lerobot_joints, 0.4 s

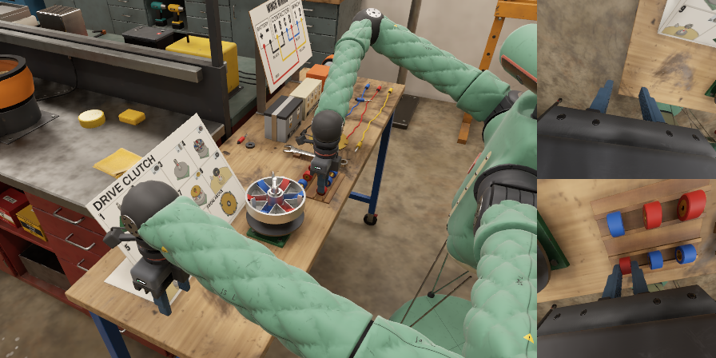R joints 110 17 -102 119 -76 75 -82, 541 124 37, 0 0 -100, 1 -100 0, 17. L joints -1 104 12 97 105 -98 10, 612 724 198, 0 0 -100, 0 -100 0, 46. Torso joints 504. Base. Camera 253 1045 807, 36 -70 -61, -90 -44 -2
{"right_j1.pos": 110.1, "right_j2.pos": 17.0, "right_j3.pos": -102.4, "right_j4.pos": 119.4, "right_j5.pos": -76.4, "right_j6.pos": 75.3, "right_j7.pos": -81.8, "right_grip.pos": 16, "left_j1.pos": -1.4, "left_j2.pos": 104.4, "left_j3.pos": 11.7, "left_j4.pos": 96.8, "left_j5.pos": 105.3, "left_j6.pos": -97.6, "left_j7.pos": 9.6, "left_grip.pos": 42, "t1.pos": 503.5, "forward.pos": 0.0, "left.pos": 0.0, "turn_left.pos": 0.0}

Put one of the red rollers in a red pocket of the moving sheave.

{"right_j1.pos": 110.9, "right_j2.pos": 17.3, "right_j3.pos": -101.2, "right_j4.pos": 119.1, "right_j5.pos": -74.9, "right_j6.pos": 76.4, "right_j7.pos": -82.0, "right_grip.pos": 0, "left_j1.pos": -1.4, "left_j2.pos": 104.3, "left_j3.pos": 11.7, "left_j4.pos": 96.8, "left_j5.pos": 105.3, "left_j6.pos": -97.7, "left_j7.pos": 9.7, "left_grip.pos": 42, "t1.pos": 503.7, "forward.pos": 0.0, "left.pos": 0.0, "turn_left.pos": 0.0}
